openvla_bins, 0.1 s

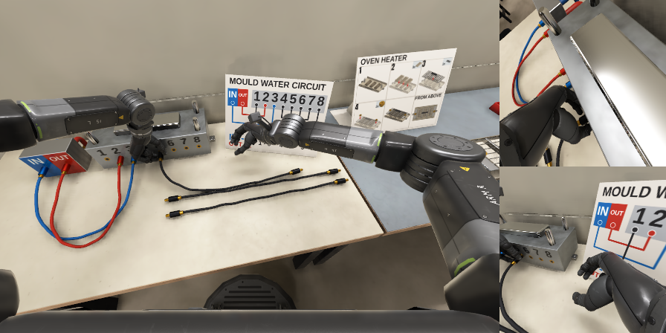R -46 -69 680, -63 56 53, -19 -78 60, 34, tips 14 23 125, 24 71 125, 6 72 125, -10 40 66, -21 39 60. L -325 -43 702, 36 42 84, 90 -40 -18, 25, tips 14 -27 124, 23 -67 126, 6 -67 125, -10 -42 58, -22 -41 53. Base. Head 0 52. Camera 589, 0 -61 -79

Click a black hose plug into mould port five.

128 128 128 128 128 128 89 128 128 128 128 128 128 128 128 128 128 128 128 128 128 128 129 131 125 124 117 121 69 128 128 128 128 128 128 128 128 128 128 128 129 128 128 129 128 128 128 128 128
